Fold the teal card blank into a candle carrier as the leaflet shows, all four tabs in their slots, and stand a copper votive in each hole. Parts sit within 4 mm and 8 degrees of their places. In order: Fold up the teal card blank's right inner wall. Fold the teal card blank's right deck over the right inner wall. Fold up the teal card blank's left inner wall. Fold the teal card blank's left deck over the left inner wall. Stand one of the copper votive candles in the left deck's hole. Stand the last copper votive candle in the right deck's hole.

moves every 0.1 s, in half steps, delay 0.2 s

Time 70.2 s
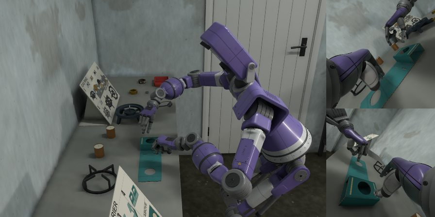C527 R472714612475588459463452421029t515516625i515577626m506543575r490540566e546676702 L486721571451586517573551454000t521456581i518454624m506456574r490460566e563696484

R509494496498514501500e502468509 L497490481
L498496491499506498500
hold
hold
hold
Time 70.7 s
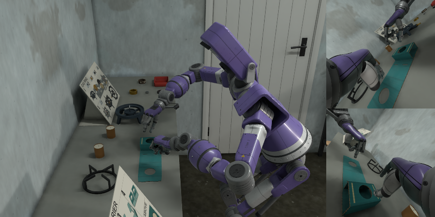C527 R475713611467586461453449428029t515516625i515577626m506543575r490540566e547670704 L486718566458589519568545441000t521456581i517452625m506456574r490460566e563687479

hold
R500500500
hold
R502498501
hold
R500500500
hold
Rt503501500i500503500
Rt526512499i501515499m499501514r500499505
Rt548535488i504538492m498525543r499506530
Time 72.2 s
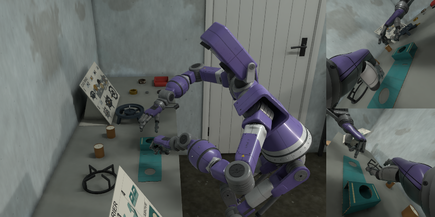C527 R475713611468586461453449428039t573580591i523635605m504632620r483602621e547670704 L486718566458589519568545442000t521456581i517452625m506456574r490460566e563687479

Rt499495504i495484513m500481513r503495504
Rt495479513i491451527m499433520r503457519
Rt483466513i492422524m501403488r505416498
Rt470456503i496429510m502418460r506414463
Rt470462493i500456499m504459456r505446447
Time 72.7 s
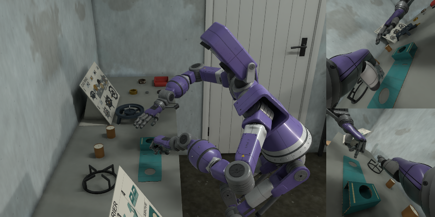C527 R475713611468586461453449428004t556590585i519610622m503606625r484613618e547670704 L486718566458589519568545442000t521456581i517452625m506456574r490460566e563687479

Rt479475494i500484497
Rt489489496i500495499m500497493
Rt497498498i500496499m500500494r500500496
Rt499499499i501496499 Lt500499501i500498501
Rt499499498 Lt499500513i498485504
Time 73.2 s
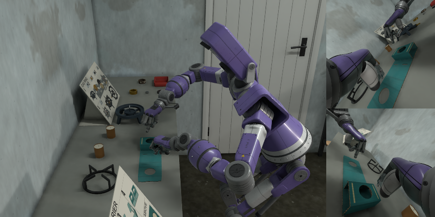C527 R475713611468586461453449428000t522546582i517551626m506543579r490540568e547670704 L486718566458589519568545442000t521456581i517452625m506456574r490460566e563687479

Lt497515535i497465504
Rt499499499 Lt495542542i498454501
Lt495554528i500458496
Li501473495
hold
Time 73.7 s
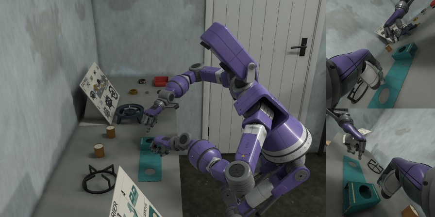C527 R475713611468586461453449428000t521544580i517548625m506544575r490540566e547670704 L486718566458589519568545442030t517480622i515413628m506456574r490460566e563687479

Lt500507498
hold
hold
R507504498500508500500 L498504491497508497500t500491501i500505501
R511506497498514501500 L498508485495516495500t500485502i500510502
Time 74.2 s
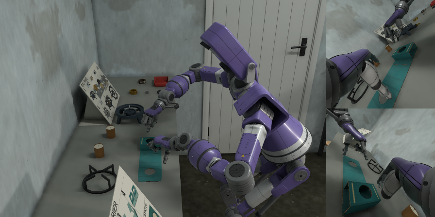C527 R475713611468586461453449428000t521544580i517548625m506544575r490540566e547670704 L486718566458589519568545442071t515512623i515394624m506456574r490460566e563687479

R512504495497518503500e522548504 L497508479495520495500t500484498i500511501
R512504495497524503500 L498508477494522492500t500487492i500513496
R514506493495530505500 L496512468490528489500t500488484i499512491
R516510494494536507500 L493514463489532489500t501490485i500512484
R518508494494538507500 L492514459489536489500t501490490i501511486
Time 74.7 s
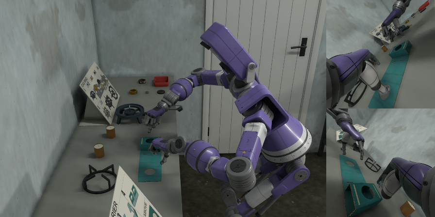C527 R477714610461585465444447436000t521544580i517548625m506544575r490540566e553683704 L486720562465592520560538430043t516492619i516411623m506456574r490460566e563678476

R519506493494540507500 L494514461489536489500t501489496i502510492
R519508493494538507500 L495516464490538489500t501493499i501506498
R519510491497538505500 L495516465489538487500t500495499i501505498m500500499r500500499
R519510491497538505500 L497516466489538487500t499503500i500502500m500500501
R519508491497538505500 L495514465489536489500t499500500i500504500
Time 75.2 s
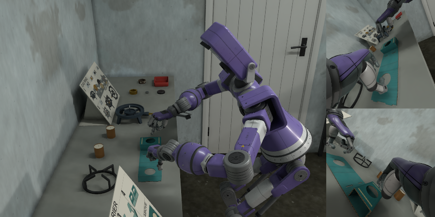C527 R481716609446581476429441461000t521544580i517548625m506544575r490540566e559703696 L485725551481596519537525411021t517477607i517427608m506456574r490460566e559674477

R519508491494538507500 L495516464489536489500t500499500m500500501
R519510491497536505500 L495516465489536489500t501497500i500502500r500500501e460500525
R517510490497532505500 L494514467489532489500t501493498i501507497m500500498r500500499
R513506491497526503500 L497510474492524492500t500499500i500500499m500500499r500500501
R508504494 L499506487495512497500i500499500
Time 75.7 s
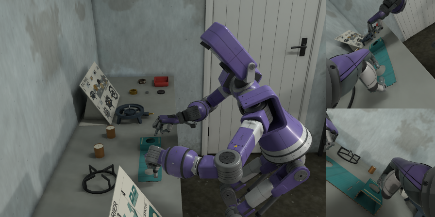C527 R486718608437577491423437489000t521544580i517548625m506544575r490540566e563719681 L484729542496599514508514401017t517476607i517431608m506456575r490460566e550675483

Lm500500501
Lt500501500
hold
L500500500500500500500
hold
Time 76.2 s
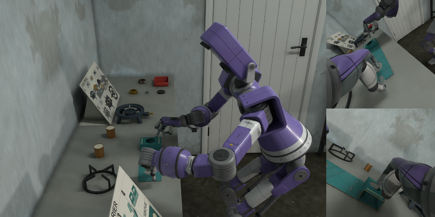C527 R487718607436577496423436496000t521544580i517548625m506544575r490540566e563722678 L484730539500599511501511401016t517475606i517431607m506456574r490460567e548676484

hold
R502522499e506500508 L504518499
R504540499500498500500 L509534498500498500500
R504542499 L509538498
R502530501 L506528500
R500522500 L503520503
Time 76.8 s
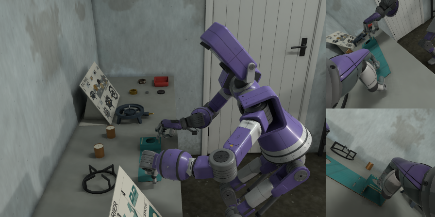C527 R488724607436577495424436495000t521544580i517548625m506544575r490540566e566722679 L485735539500599511501511401016t517475606i517431607m506456574r490460567e549678484

R500522500 L501514504
R500520500 L498508508
L497504512
Ri500496499 L497500512
L499496512
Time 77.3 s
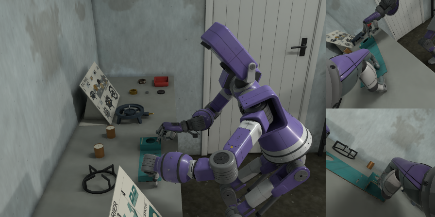C527 R488726607435576495424435495000t521544580i517551626m506544575r490540566e567723679 L486738541500599511501511401016t517475606i517431607m506456574r490460567e549679485

Ri500495498 L498490508
L498484506
L498474506
Ri500496499 L498464508
Ri500495499 L498456514t501498499
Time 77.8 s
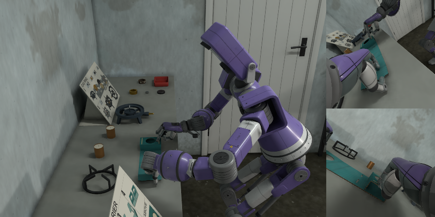C527 R488726607435576495424435495000t521544580i517551625m506544575r490540566e567723679 L486735542500599510502510401018t517477607i517431607m506456574r490460567e549678484

L497452518e492474498
Ri501493498 L498452524t500497498e492476500
L498454531
Ri501492497 L498458537
R498518501i501491497 L497470534502500499500t500497499
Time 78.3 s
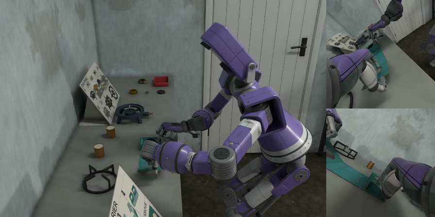C527 R488726607435576495424435495000t521544580i517550625m506544575r490540566e567722679 L486723546499599510502510401018t517476606i517431607m506456574r490460567e547673484

Ri501492497 L499492504513500499500
Ri501492497 L499518471523500500500
L499538450529500499500
Ri501493498 L499548448529500501500t500500501
L499552465525500500500t500501501
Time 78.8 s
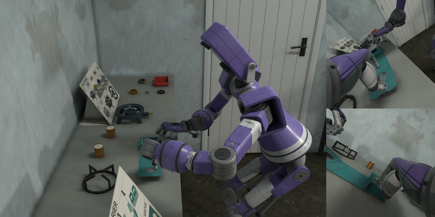C527 R488726607435576495425434495000t521544580i517549625m506544575r490540566e567722679 L486722545500597524502524403015t517474605i517431607m506456574r490460567e550676483

Ri501493497 L500552485516500500500
Ri502491497 L498542508510500501500t500501500e495520509
Ri502490496 L497526520506500500500
L497512518
Ri501489496
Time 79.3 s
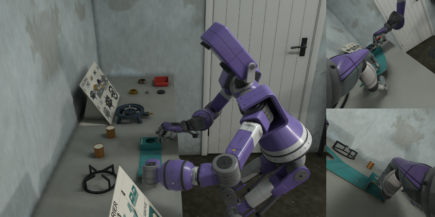C527 R488726607435576495425435495000t521544580i517550625m506544575r490540566e567723679 L486733543499593538501538407016t517475606i517431607m506456574r490460567e551683484

hold
hold
Ri502489496 L499502502485500500500
Ri502489496 L500504506471500499500
Ri502489496 L501504511463500498500
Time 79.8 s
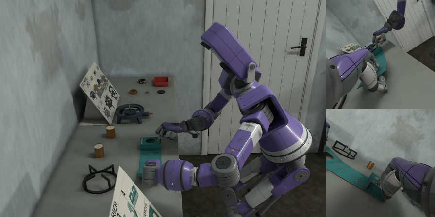C527 R488726607435576495425434495000t521544580i517549625m506544575r490540566e567723679 L486734543499594535502535406016t517475606i517431607m506456574r490460567e551683484

Ri502489496 L501504511461498500500
Ri502488495 L501504511461498500500
L501506513461500498500
L500504516463500498500e469472517
L499502520461500498500t499500500i499498502
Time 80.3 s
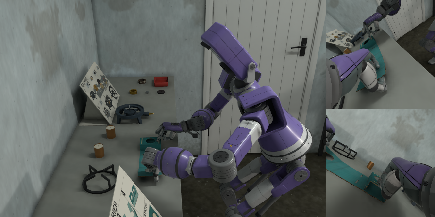C527 R488726607435575495425434495000t521544580i517549625m506544575r490540566e567723679 L486735545500600501503501400016t517476607i517432606m506456574r490460567e547676485

L498498522461502498500
Ri502487495 L497498526463502498500
L497498534473500499500t499498499i499496503
L497500541
L499504541506500500500t500497498
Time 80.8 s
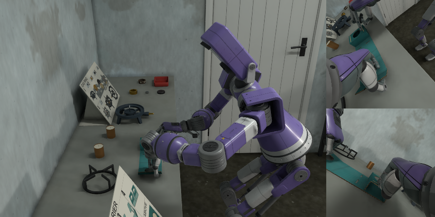C527 R488726607435575495425434495000t521544580i517549625m506544575r490540566e567723679 L486734549500596471502471404018t517477608i517432607m506456574r490460567e538671492

L498508537525500500500i500499500
L500510531537502500500i500501499
L499512518537502500500t499497498i500502499
L499512512533500500500t500497498
L498512508529498501500t500497499
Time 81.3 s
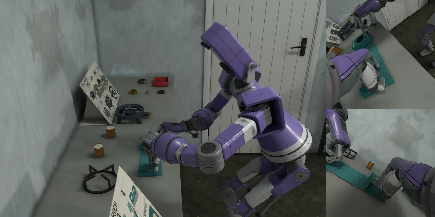C527 R488726607435575495425434496000t521544580i517548625m506544575r490540566e567723679 L486735557500600490502490400018t517476606i517430608m506456574r490460567e539676492

L497508503518500501500
L498504501508500500500
Lt500500501
hold
Lt500501502
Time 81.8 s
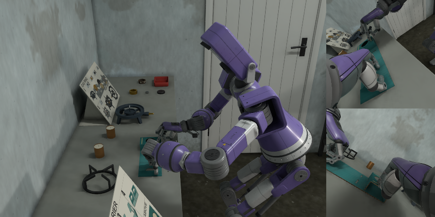C527 R488726607435575495425434496000t521544580i517548625m506544575r490540566e567722679 L486737559500600504502504400015t517473605i517431608m506456574r490460567e542679490

hold
hold
L500502500498500499500t501502501
L501500498488500499500e491480502
Ri502487495 L500496494478500498500t501503501
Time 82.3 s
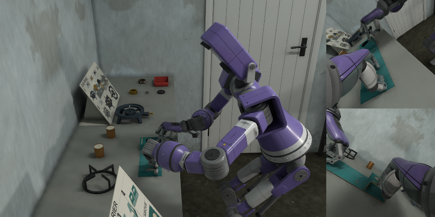C527 R488726607435575495425434496000t521544580i517548625m506544575r490540566e567722679 L486737559500600504503504400015t517473606i517431608m506456574r490460567e542679490

L498492491469500498500
L499490487469500498500t500502501
L498482477479500501500
L499474467
L499478458506500500500
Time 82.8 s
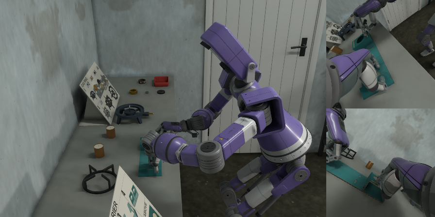C527 R488726608434575495425434496000t521544580i524547624m506544575r490540566e567722679 L486734555500598482502482402018t517476607i517431608m506456574r490460567e538673492

L497486458516500500500
Ri495489495 L498496470t499499499
L497498489
Ri495490495
Ri494491495
